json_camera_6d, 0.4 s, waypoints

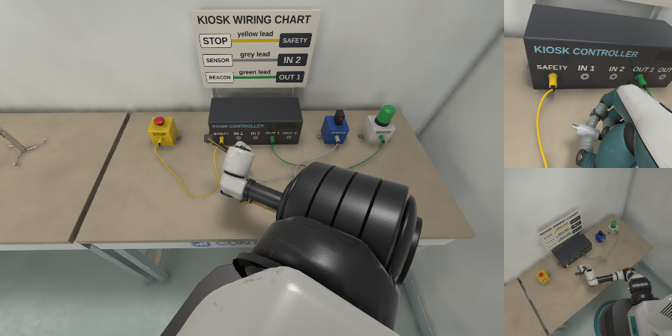R -75 -26 843, -38 40 83, 45 -71 54, 1, tips 18 36 106, 18 59 108, 6 45 63, -10 43 56, -22 42 50. Base. Head -57 53. Camera 727, 0 -60 -80
{"arm": {"position": [-0.075, -0.026, 0.843], "rotation": [-0.809, -0.580, -0.096, 0.446, -0.712, 0.543], "gripper": 0.001, "thumb": [0.018, 0.036, 0.106], "index": [0.018, 0.059, 0.108], "middle": [0.006, 0.045, 0.063], "ring": [-0.010, 0.043, 0.056], "little": [-0.022, 0.042, 0.050]}, "base": [0.000, 0.000, 0.000], "head": [-0.988, 0.925]}

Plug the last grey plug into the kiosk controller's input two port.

{"arm": {"position": [-0.027, -0.068, 0.877], "rotation": [-0.448, -0.884, 0.132, 0.869, -0.396, 0.298], "gripper": 0.000, "thumb": [0.020, 0.057, 0.092], "index": [0.022, 0.038, 0.093], "middle": [0.006, 0.045, 0.063], "ring": [-0.010, 0.043, 0.056], "little": [-0.021, 0.042, 0.050]}, "base": [0.000, 0.000, 0.000], "head": [-0.988, 0.925]}
